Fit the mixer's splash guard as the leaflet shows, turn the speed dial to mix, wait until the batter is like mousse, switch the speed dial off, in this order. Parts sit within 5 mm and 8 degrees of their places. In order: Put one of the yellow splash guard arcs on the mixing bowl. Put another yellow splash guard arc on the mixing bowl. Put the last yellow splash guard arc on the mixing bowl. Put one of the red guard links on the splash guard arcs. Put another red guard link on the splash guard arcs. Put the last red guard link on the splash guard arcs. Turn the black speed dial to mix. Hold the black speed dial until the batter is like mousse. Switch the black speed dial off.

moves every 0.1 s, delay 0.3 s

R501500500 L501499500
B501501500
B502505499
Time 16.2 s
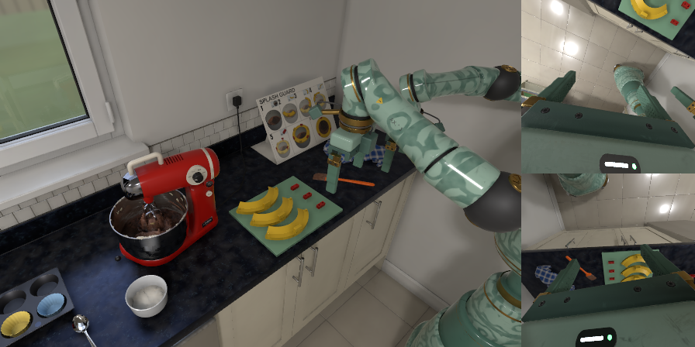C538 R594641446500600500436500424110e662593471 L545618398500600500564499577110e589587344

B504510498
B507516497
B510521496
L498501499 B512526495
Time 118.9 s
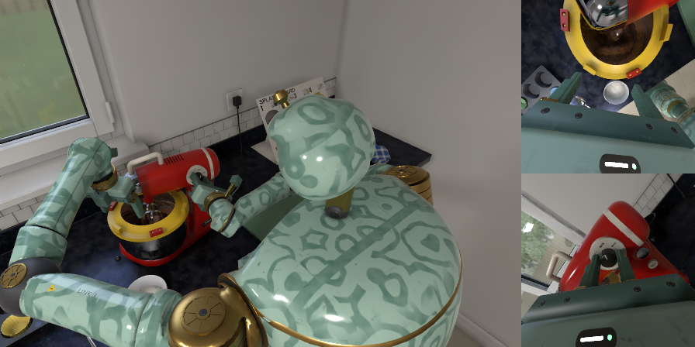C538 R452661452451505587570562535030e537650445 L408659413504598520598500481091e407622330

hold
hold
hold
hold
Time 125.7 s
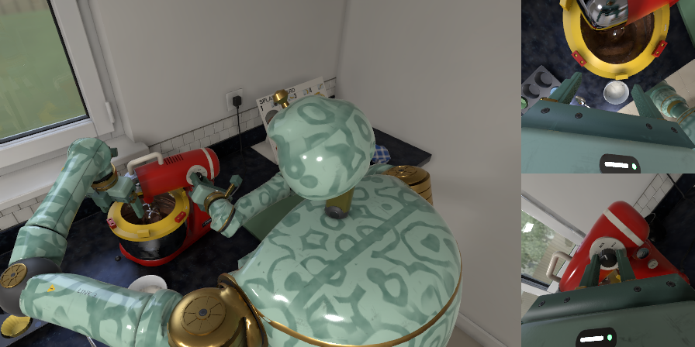C538 R452661452451505587570562535030e537650445 L408659413504598520598499481091e407622330

hold
hold
hold
hold
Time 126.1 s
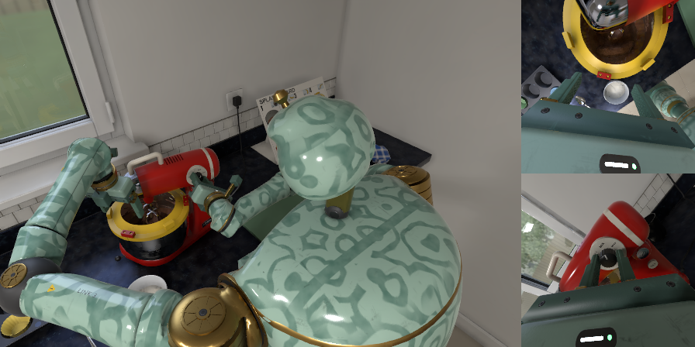C538 R452661452451505587570562535030e537650445 L408659413504598520598500481091e407622330

hold
hold
hold
hold
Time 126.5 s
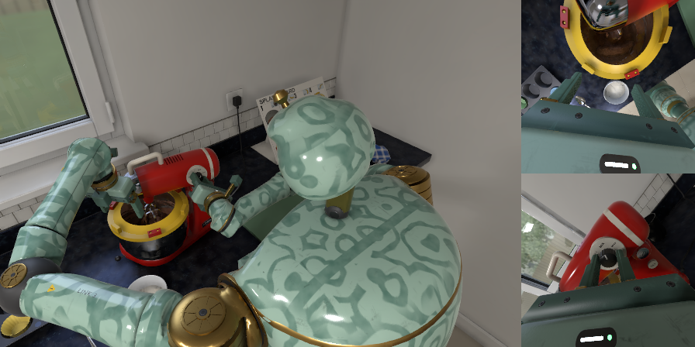C538 R452661452451505587570562535030e537650445 L408659413504598520598500481091e407622330

hold
hold
hold
hold
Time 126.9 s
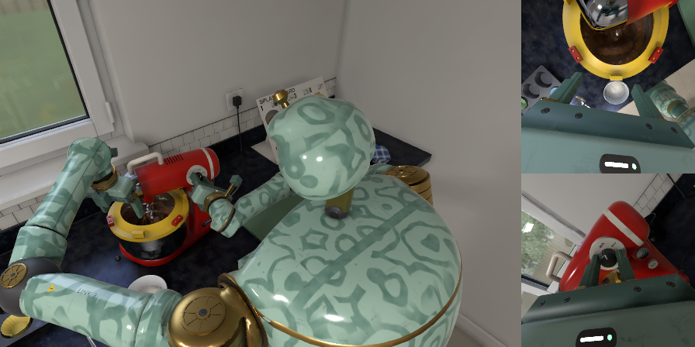C538 R452661452451505587570562535030e537650445 L408659413504598520598500481091e407622330

hold
hold
hold
hold
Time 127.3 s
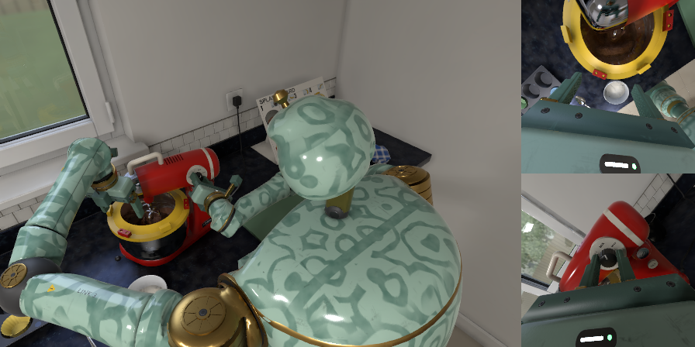C538 R452661452451505587570562535030e537650445 L408659413504598520598499481091e407622330

hold
hold
hold
hold
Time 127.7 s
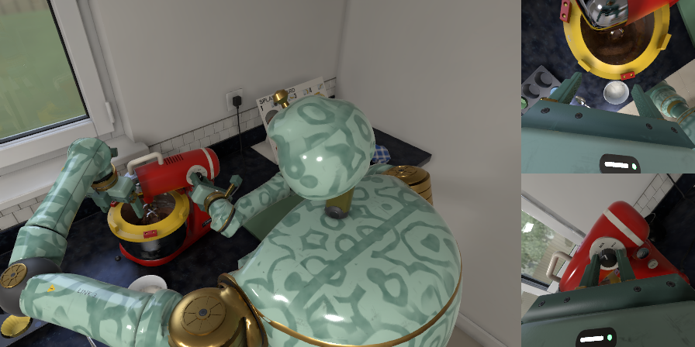C538 R452661452451505587570562535030e537650445 L408659413504598520598499481091e407622330

hold
hold
hold
hold
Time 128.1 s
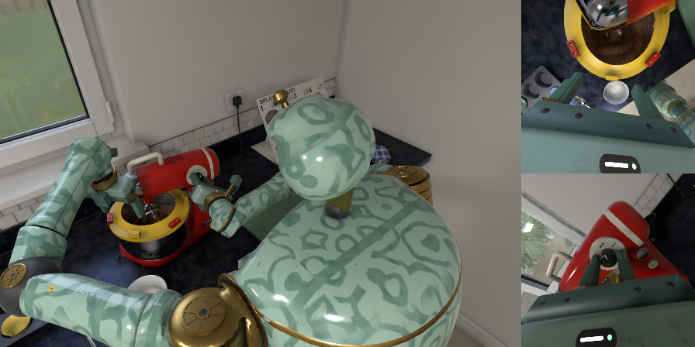C538 R452661452451505587570562535030e537650445 L408659413504598520598500481091e407622330

hold
hold
hold
hold
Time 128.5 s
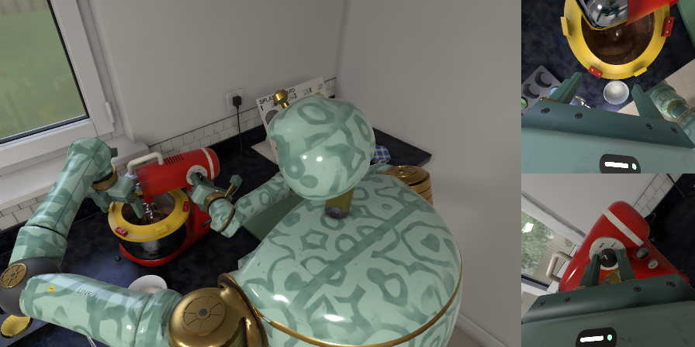C538 R452661452451505587570562535030e537650445 L408659413504598520598500481091e407622330

hold
hold
hold
hold
